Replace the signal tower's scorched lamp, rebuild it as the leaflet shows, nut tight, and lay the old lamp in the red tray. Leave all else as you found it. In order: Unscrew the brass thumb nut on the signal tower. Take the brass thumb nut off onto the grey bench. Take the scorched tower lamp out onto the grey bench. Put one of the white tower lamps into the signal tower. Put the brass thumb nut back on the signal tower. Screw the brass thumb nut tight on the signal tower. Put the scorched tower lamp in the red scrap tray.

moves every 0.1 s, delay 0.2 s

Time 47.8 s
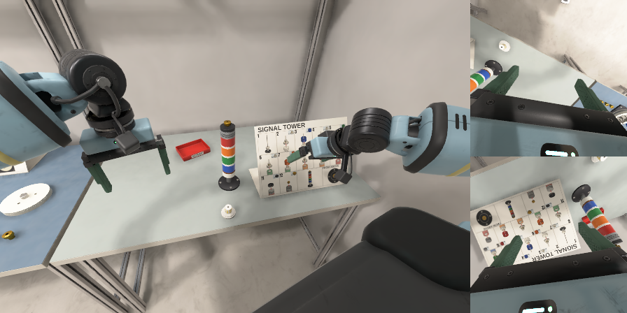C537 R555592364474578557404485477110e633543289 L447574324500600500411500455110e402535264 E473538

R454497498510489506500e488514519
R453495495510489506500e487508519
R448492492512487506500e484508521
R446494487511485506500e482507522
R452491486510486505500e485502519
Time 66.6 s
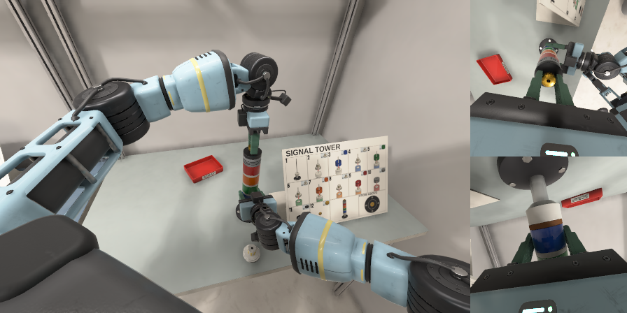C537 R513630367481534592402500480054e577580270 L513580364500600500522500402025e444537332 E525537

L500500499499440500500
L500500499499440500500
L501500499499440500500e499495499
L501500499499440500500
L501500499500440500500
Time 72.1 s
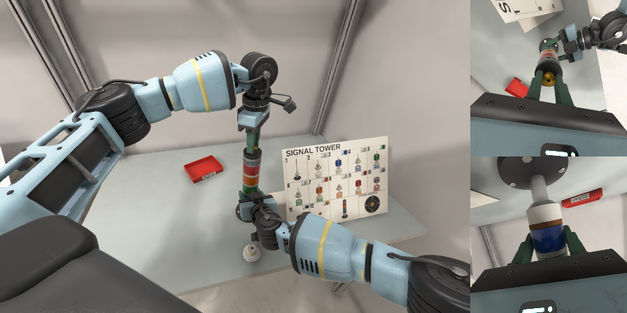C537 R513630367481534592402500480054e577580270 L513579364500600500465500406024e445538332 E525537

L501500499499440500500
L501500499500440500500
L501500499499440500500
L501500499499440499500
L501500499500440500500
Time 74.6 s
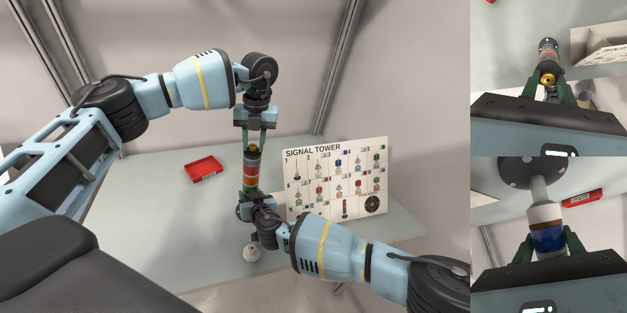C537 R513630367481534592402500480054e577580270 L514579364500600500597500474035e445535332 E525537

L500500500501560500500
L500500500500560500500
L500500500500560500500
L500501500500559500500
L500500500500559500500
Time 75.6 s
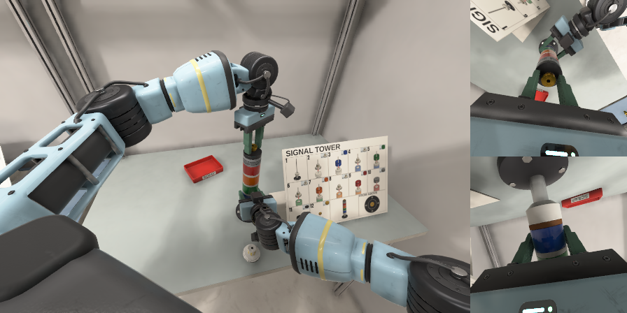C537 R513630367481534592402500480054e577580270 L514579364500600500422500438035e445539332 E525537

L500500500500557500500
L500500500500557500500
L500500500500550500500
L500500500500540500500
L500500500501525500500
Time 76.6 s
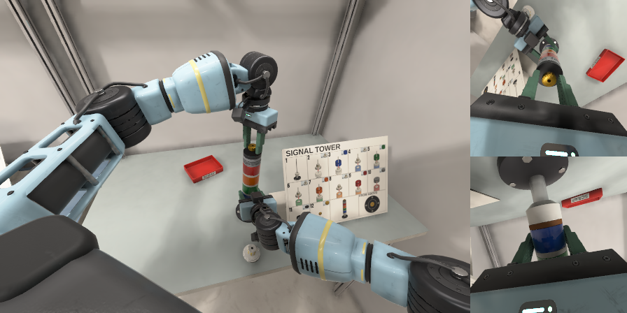C537 R513629367481534592402500480054e577580270 L513579364500600500430500571035e445539332 E525537

L500500500500448500500
L500500500500444500500e501496500
L500500500500443500500
L501500500499442500500
L501500500499442500500
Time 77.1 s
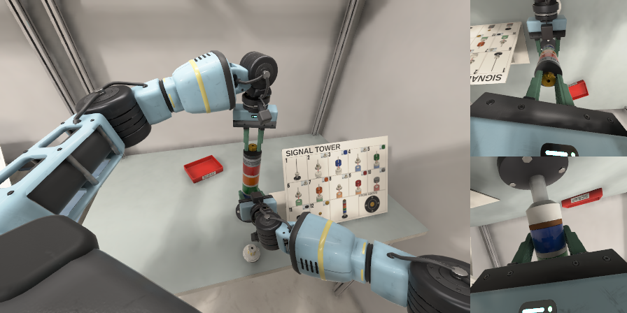C537 R513630367481534592402500480054e577580270 L513579364500600500400500498025e445538332 E525537

L500500500500443500500
L500500500500443500500
L500500500500442500500
L500500500500441500500e501495500
L500500499499440500500
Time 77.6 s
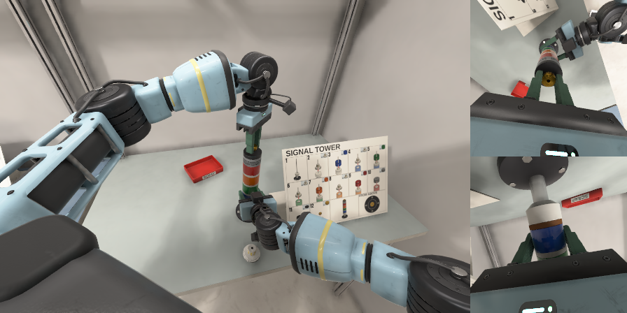C537 R513630367481534592402500480054e577580270 L513579364500600500454500411024e445538332 E525537

L500500499499440500500
L500500499499440500500
L500500499499440500500
L500500499499440500500
L500500499499440500500
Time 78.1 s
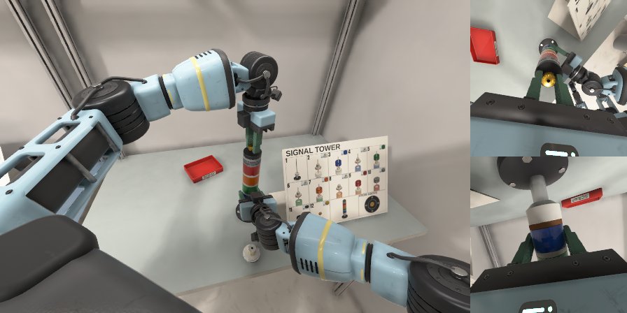C537 R513630367481534592402500480054e577580270 L513579364500600500558500419024e445536332 E525537

L500500499499439500500
L501500498499440499500
L501500498500440499500e500495500
L501500499499440500500
L501500499499440500500
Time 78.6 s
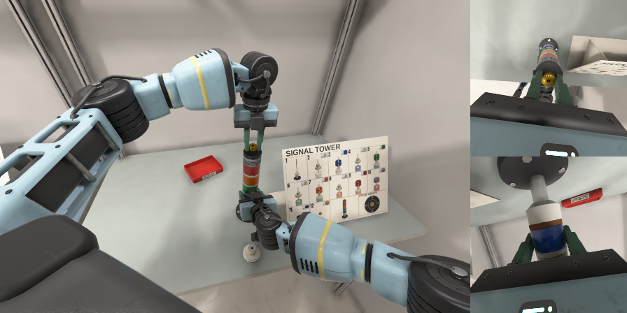C537 R513630367481534592402500480054e577580270 L513579364500600500599500517024e444536332 E525537

L501500499500440500500
L501500499500447500500
L501500499500456500510
L501500499500480500500
L501500499500511500500
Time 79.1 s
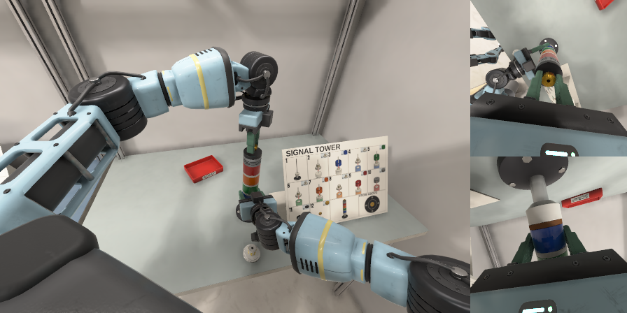C537 R513630367481534592402500480054e577580270 L513579364500600500532500595024e444534332 E525537

L500500500500536500500
L500500500500551500500
L500500500500558500500
L500500500500560500500
L500500500500560500500e500500500
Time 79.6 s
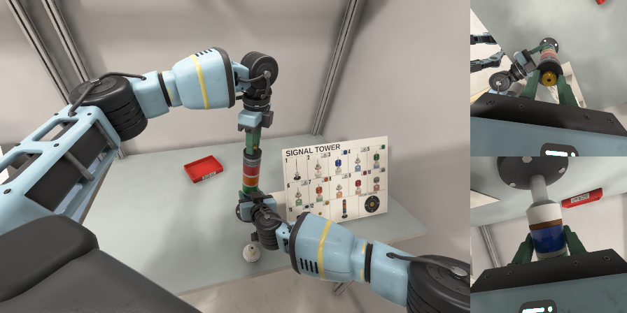C537 R513630367481534592402500480054e577580270 L514579364500600500556500583034e444535332 E525537

L500500500500560500500
L500499500500560500500
L500500500500560500500
L501500500500560499500
L500500500500560499500
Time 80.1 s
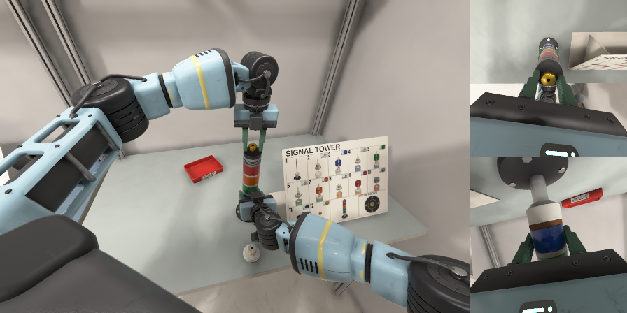C537 R513630367481534592402500480054e577580270 L513579364499600500599501487034e445536332 E525537

L500500500501560500500
L500500500501560500500
L500501500500561500500
L500500500500560500500
L500500500500559500500e498498499
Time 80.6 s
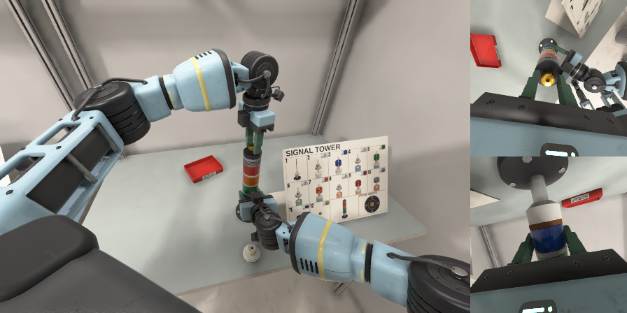C537 R513630367481534592402500480054e577580270 L514579364500600500532500405034e445537332 E525537

L500500500500558500500
L500500500500558500500
L500500500500557500500
L500500500500557500500
L500500500500557500500
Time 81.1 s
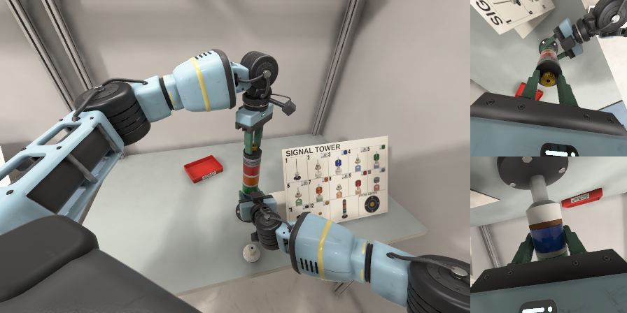C537 R513630367481534592402500480054e577580270 L514579364500600500430500429034e445537332 E525537

L500500500500557499500
L500500500500558499500
L500500500501555500500
L500500500501546500500
L500500500500530500466
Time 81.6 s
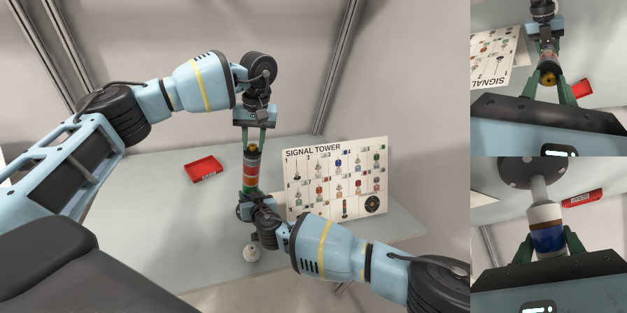C537 R513630367481534592402500480054e577580270 L513579364500600500404500527034e445539332 E525537

L500500500500501500500
L500500500500473500500
L501500499500455500500
L501500500499446500500e502496500
L501500500499443500500
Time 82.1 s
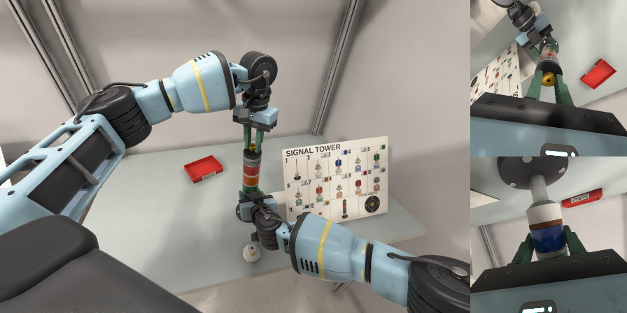C537 R513630367481534592402500480054e577580270 L513579364500600500414500551024e445539332 E525537

L501500500500443500500
L501500500500443500500
L501500499500442500500
L501500499500443500500
L501500499499443500500
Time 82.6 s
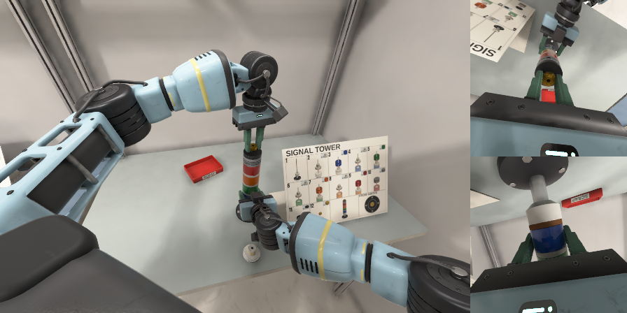C537 R513630367481534592402500480054e577580270 L513579364500600500412500453024e445538332 E525537

L500500499499442500500
L500500499499440500500e499495499
L500500499499440500500
L500500499499440500500
L501500499499440500500
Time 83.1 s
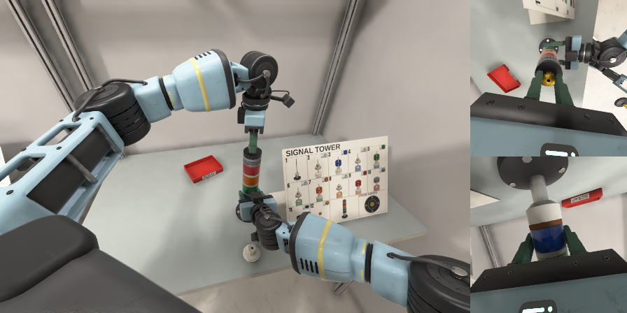C537 R513630367481534592402500480054e577580270 L513579364500600500500500400024e445537332 E525537

L501500499499439500500
L501500499499439500500
L501500499499440500500
L501500499499440499500
L501499499499440499500
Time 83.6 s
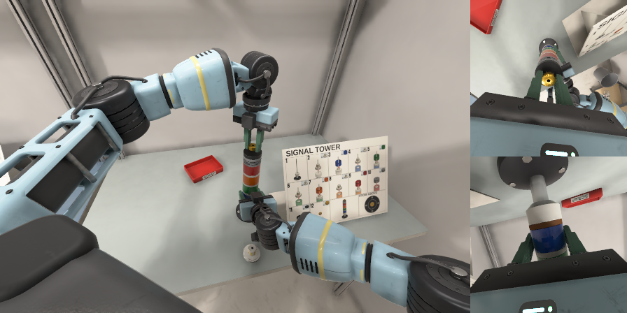C537 R513630367481534592402500480054e577580270 L514579364500600500590501457024e445536332 E525537

L501499499499440500500
L501498499500441500500e499494499
L501498499500440500500
L501498499499441500500
L501497499500452499500
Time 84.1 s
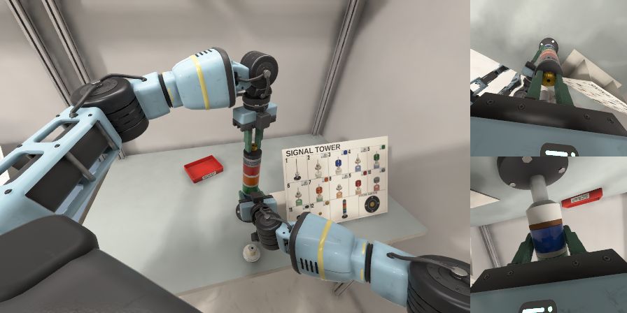C537 R513630367481534592402500480054e577580270 L513579364500600500579500562024e445535332 E525537

L501497499500466500500
L501496499500478500500
L501496499500486499500
L501496499500493499500
hold
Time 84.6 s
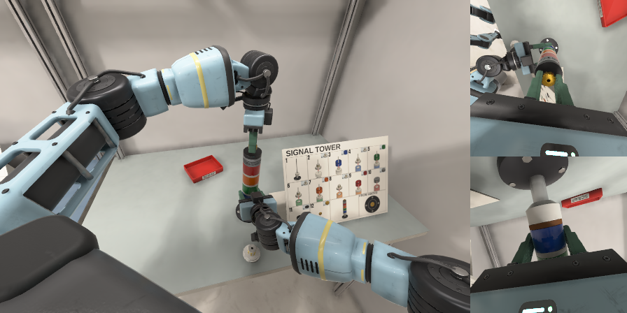C537 R513629366481534592402500480054e577580270 L513579364500600500512500599024e444533331 E525537

hold
L501496499500515500511
L501496499500531500500
L500498500500545500500
L500502500500555500500
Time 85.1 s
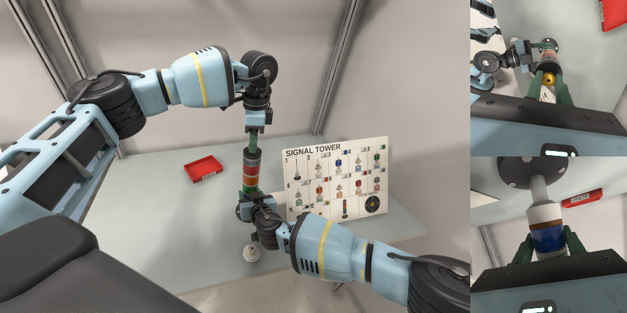C537 R513629367481534592402500480054e577580270 L513578364500600500514500599029e444533331 E525537

L500502500500559500500
L500501500500560500500
L500501500500560500500
L500501500500560499500e499500500
L500501500501560499500
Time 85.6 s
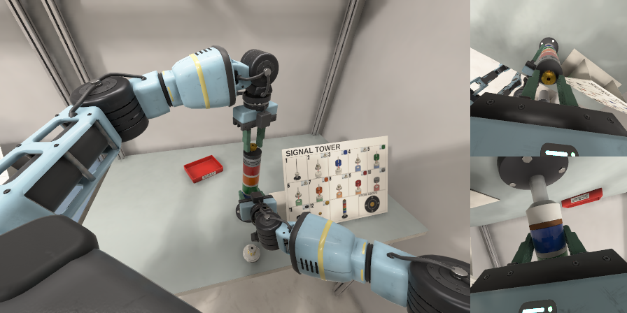C537 R513629367481534592402500480054e577580270 L513578364500600500590500543035e445535332 E525537

L500500500501559500500
L500501500500550500500
L500501501500535500465
L500501500500507500500
L500500500500478500500
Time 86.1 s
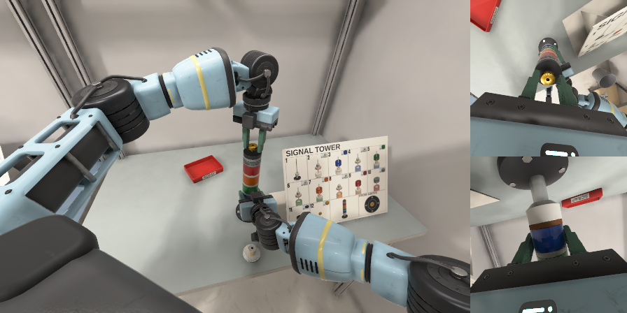C537 R513630367481534592402500480054e577580270 L514579364500600500582500443035e445536332 E525537

L501500499500457500500
L501500499500445500500
L500500499500441500500
L500499499499440500500
L501499499499439500500e500494499
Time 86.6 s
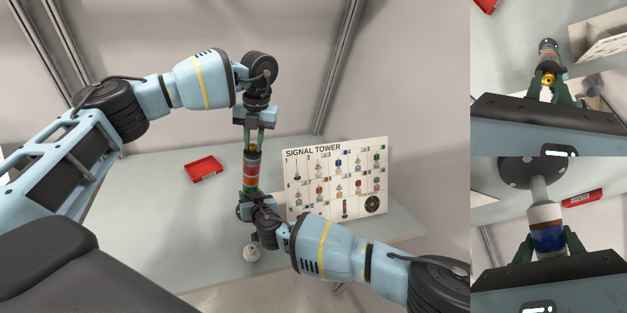C537 R513630367481534592402500480054e577580270 L514579364500600500598500482025e445536332 E525537

L501498499500440500500
L501498499500440500500
L501498499499443499500
L501498499499454499500
L501498499500468500500
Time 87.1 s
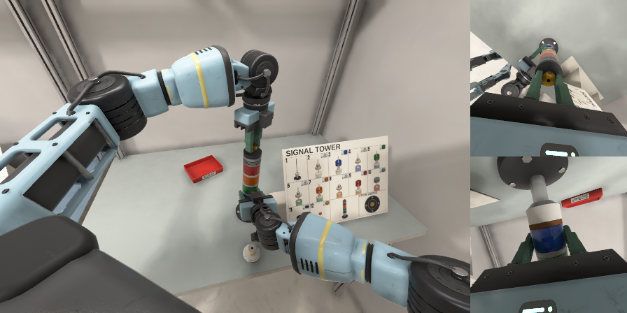C537 R513629367481534592402500480054e577580270 L513578364500600500560500580025e444534331 E525537

L501498499500480500500
L501498500500488500500
L501499500500494500500
hold
hold
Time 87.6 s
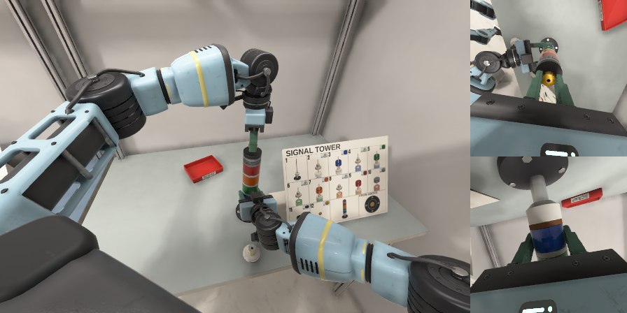C537 R513629367481534592402500480054e577580270 L513578364500600500508500600025e444533331 E525537

L500497499
L500494499
L500490500
L499488501
L494489502
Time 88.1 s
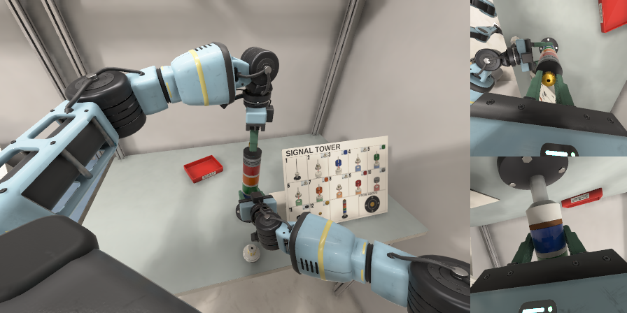C537 R513629367481534592402500480054e577580270 L513576364500600500506500600025e444532331 E525537

L487493504
L476498508500499500500
L466500512
L458501514499499500500
L453501515
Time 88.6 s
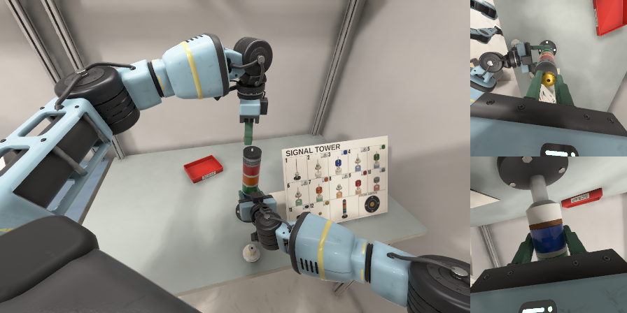C537 R513629367481534592402500480054e577580270 L508572366500600501506499600025e440531331 E525537

R501498500 L452502516500499500500
R501497500 L453503516
R501494500 L459509513500499500500
R500492500 L467516510e477506495
R500490500 L479528507500499501500e484508496
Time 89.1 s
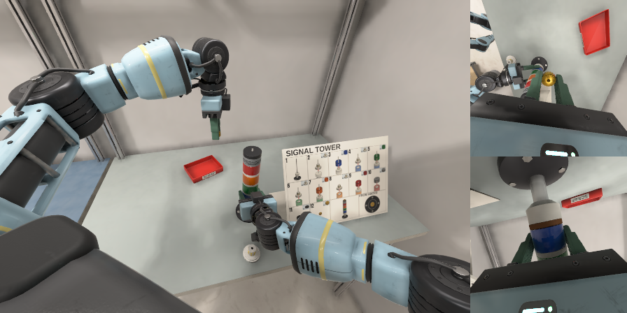C537 R513629366481535592402500480054e577580270 L484573374500600500504500600025e422533329 E525537

R500487500 L489538504
R501483500 L496546501500499500500
R501484499 L499550500
R501484500e504488503 L500551500500499500500
R501487500e503489503 L501550499501499500500
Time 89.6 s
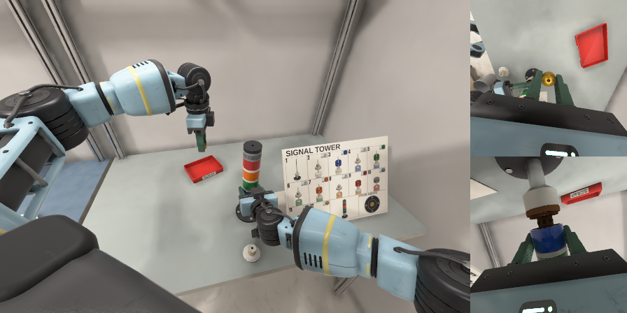C537 R513624367481535592402500480054e579576271 L473590377500600500502500600025e414540328 E525537

R500490500e502492502 L501550499501498500500
R500492500 L500551499
R501492500 L500550500500499499500
R501493499 L500550500
R501491500 L500550500500499500500
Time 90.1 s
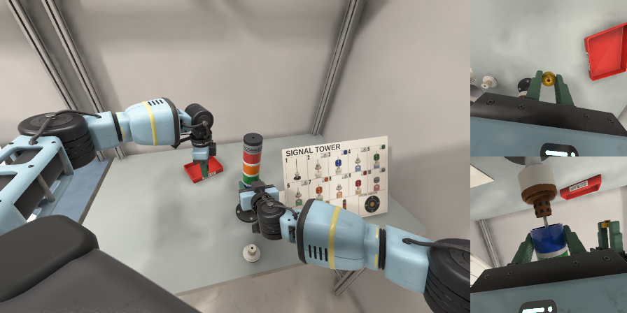C537 R513617367481535592402500480054e581572272 L473618377499600500500500600025e415551329 E525537

R501487500 L500549499
R500481499 L501543499500499500500
R500476499e504482503 L500537500
R501473500e504479503 L500527500501499500500
R500472499e504480502 L500518499
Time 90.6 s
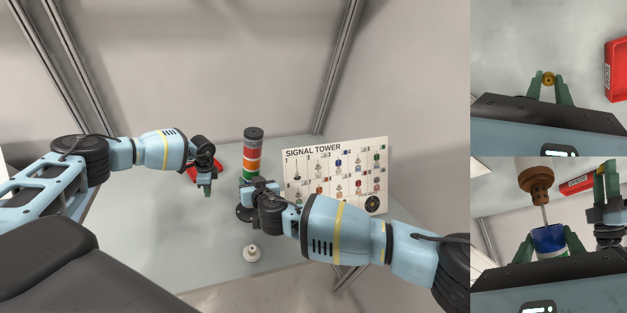C537 R513611366481535592402500480054e582568272 L473644377500600499498501600025e420563329 E525537

R501472500e504481502 L500510499
R500471500e504480502 L500507500
R500472500e504481501 L500504500
R500471499e503480500 L500501500500500500525
R501472500e503480500
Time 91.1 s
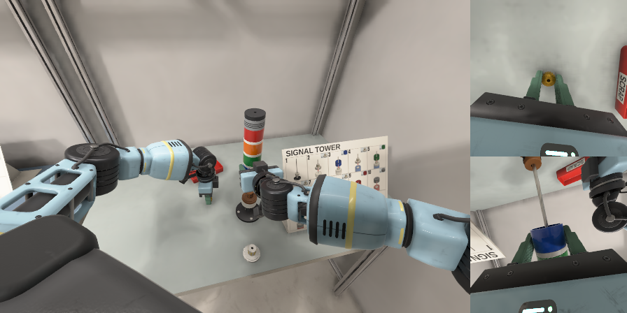C537 R513597367481535592402500480054e584557273 L473654377500600500498500600025e422568328 E525537

R501471500e502480500
R500472499e502481499 L501495499
R500470500e501480499 L501487500
R500475499e501483499 L501478500500500499500
R500480499e502486498 L501472499500500498500
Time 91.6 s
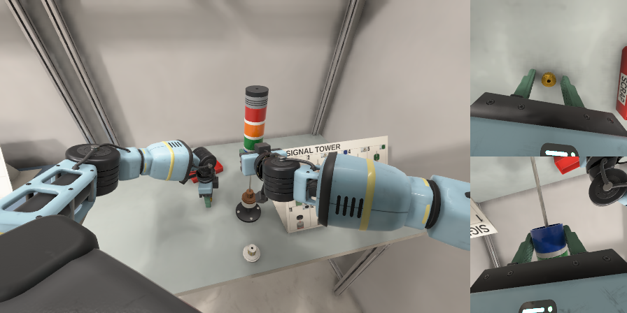C537 R513582367481535592402500480054e586547273 L473653377500600500498500600050e422568328 E525537

R502484496 L506472497500500495500
R506489491 L511479494500500491500
R511493486 L518485492500500486500
R515493481 L523486490500499482500
R518493476e524492487 L525487488500500480500e481500493
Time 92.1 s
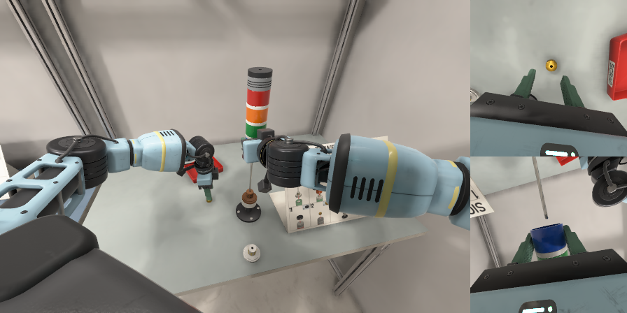C537 R514572365481535592402500480054e588540272 L476641376507600500498500600050e416563328 E525537

R520493473e526491484 L526487487501500479500
R522493471e527492482 L526486487501500478500
R521493472e526493481 L526486488500500479500
R520494474e523495482 L525487488500500479500
R518493477e521494482 L524486489501500480500
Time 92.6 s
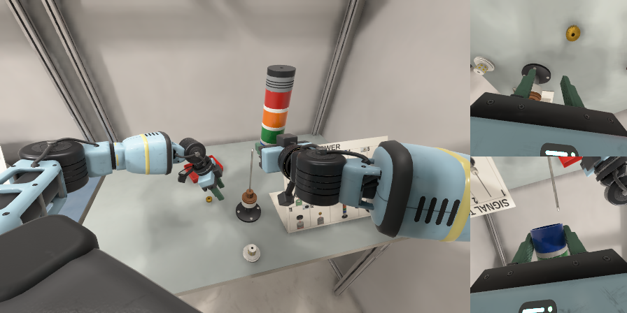C537 R524568352481534592402500480054e601536264 L489634370543590502497500600050e407563324 E525537

R514495481e515495486 L519489490501500483500
R510496486e511496489 L516490492500500487500
R506498493 L509495495500500492500
R503499498 L504497498500500496500
R500500499 L501499499500500498500
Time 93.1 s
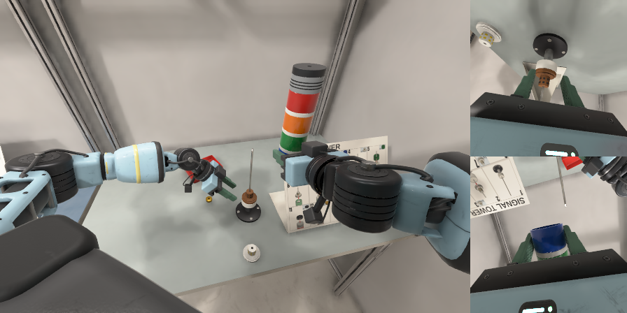C537 R532566340481534592402500480054e611534256 L501628364569572502497500600050e402568321 E525537

hold
hold
hold
L503501500
L506502500
L511502500
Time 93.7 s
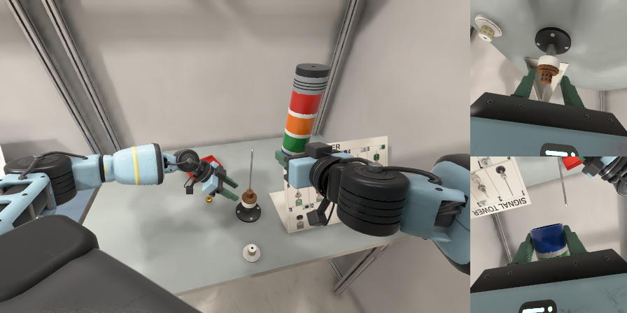C537 R533566340481534592402500480054e612534255 L502627364572569502497500600050e401569320 E525537

L515503500
L519504500
L520505501
L520504500
L517503500
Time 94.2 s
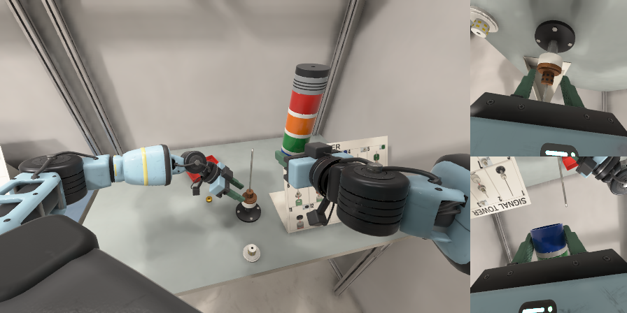C537 R533566340481535592402500480054e612534255 L508629364572569502497500600050e406570322 E525537

L511501500
L506501501
hold
hold
hold
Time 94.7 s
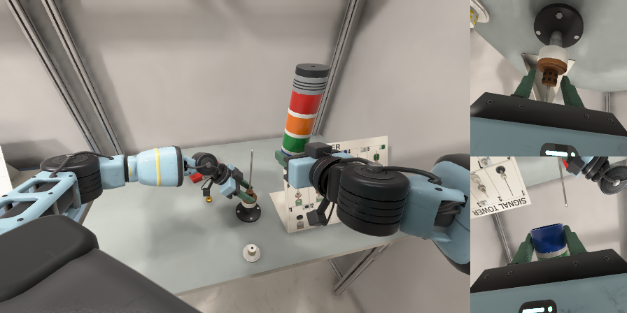C537 R533566340481534592402500480054e612534255 L516630364572570502497500600050e413572325 E525537

L500500499500500500460
L500500499500500500460
L500500500500500500460
L500500500500500500469
hold
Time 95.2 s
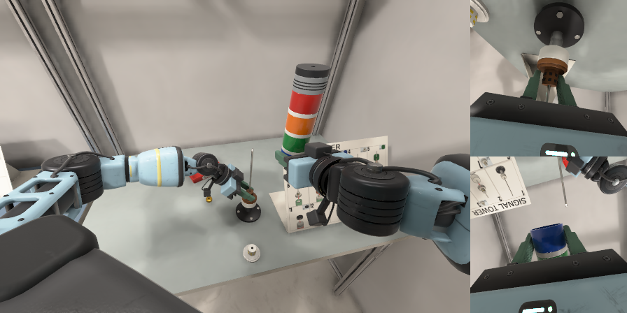C537 R533566340481534592402500480054e612534255 L516630364572569502497500600026e413572325 E525537

L500500499
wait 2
L500495499
L500490499
L500480499
L500471499
L500463499
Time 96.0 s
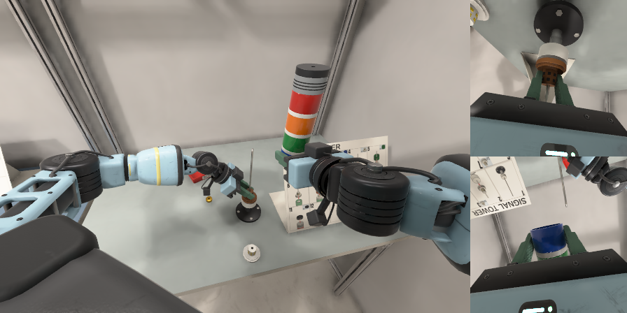C537 R533566340481535592402500480054e612534255 L516628364572570502497500600024e412571325 E525537

L500460499
L501458499
L501458499
L500458499
L500457499
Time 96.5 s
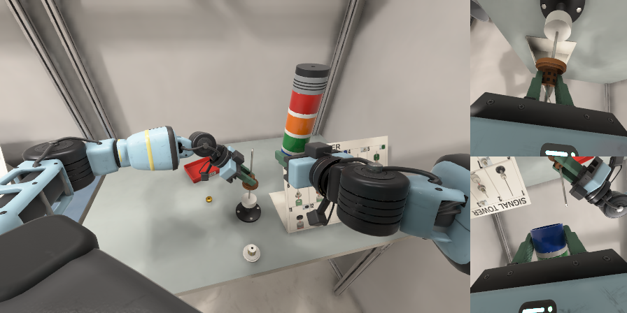C537 R533566340481534592402500480054e612534255 L516609364572570502497500600024e410562326 E525537

L501457499
L500458499
L500458499e501481502
L500459499e502481502
L500465499e502485501
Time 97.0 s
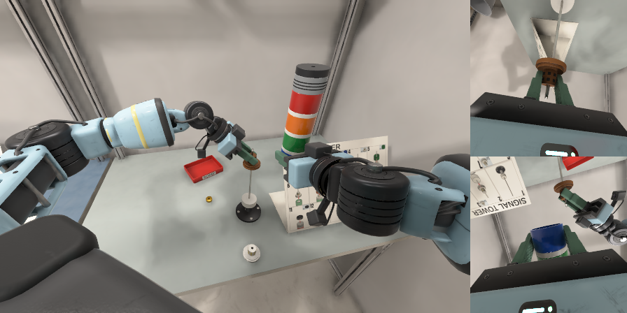C537 R533566340481534592402500480054e612534255 L516587364572570502497500600024e409554326 E525537

L499472498
L493484496500501500500
L485496493500503500500
L476505489500504500500
L470513485500505500500
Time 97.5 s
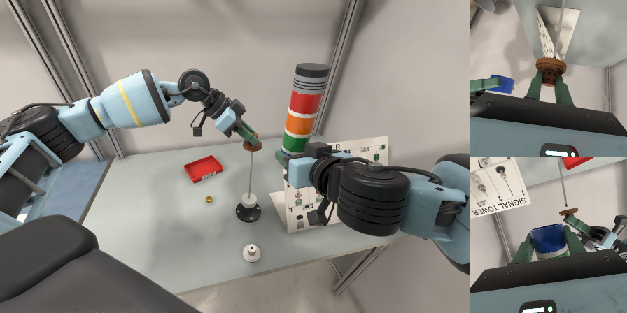C537 R533566340481534592402500480054e612534255 L515571363572570502498500600024e408547327 E525537

L472522486500504500500
L478531488499504500500
L483541490499503500500
L485548492500502500500
L485551493500502500500
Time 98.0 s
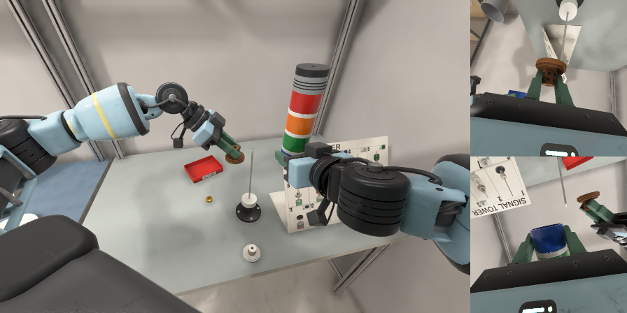C537 R533565339481534592402500480054e612534255 L502579356572570496505500600024e396551320 E525537

L485552493500503500500
L485553493
L485553492500502500500
L485553492500502500500e495512494
L485551493500502500500
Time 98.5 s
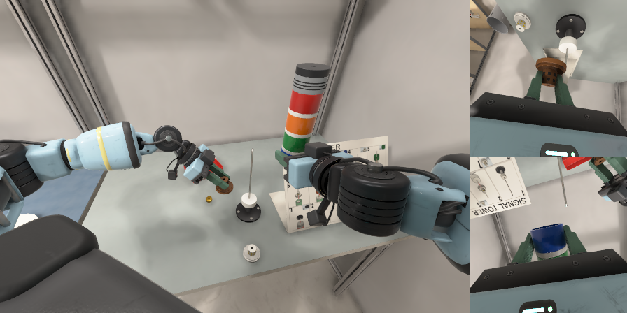C537 R533565339481534592402500480054e612534255 L494607352572569493510500600024e390560315 E525537

L486549493501502500500
L488545493501502500500
L491538496
L495532498
L498527498
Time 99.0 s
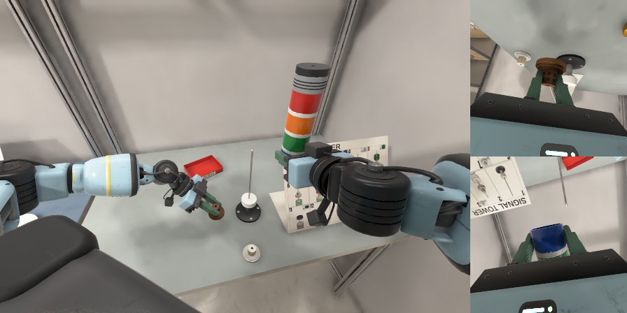C537 R533565339481534592402500480054e612534255 L486634348571569490514500599024e389567312 E525537

L499523499
L500516500
L500511500
L500507500
L500506500
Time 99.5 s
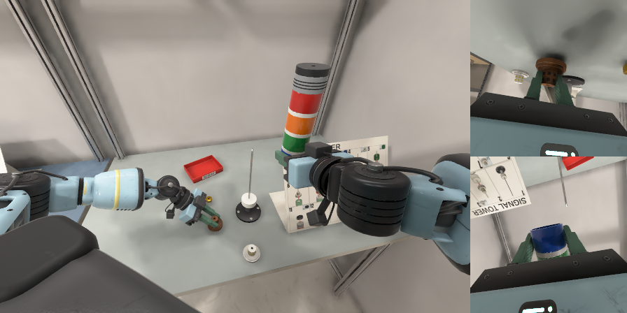C537 R533565339481534592402500480054e612534255 L485648347571569490514500599024e391574312 E525537

hold
L500501500500501500531
hold
L500501500500500500500
hold
